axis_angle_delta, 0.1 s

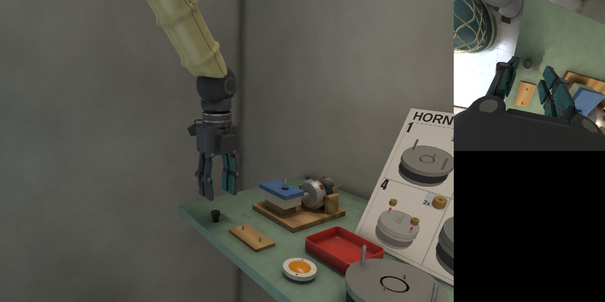R 644 -55 84, 0 -1 -100, 100 -10 0, 48. Camera 204 -656 367, 59 76 -26, 79 -61 0

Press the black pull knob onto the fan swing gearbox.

position: -0.5 0.3 -2.4; rotation: 0.54 0.84 -0.02 0.4
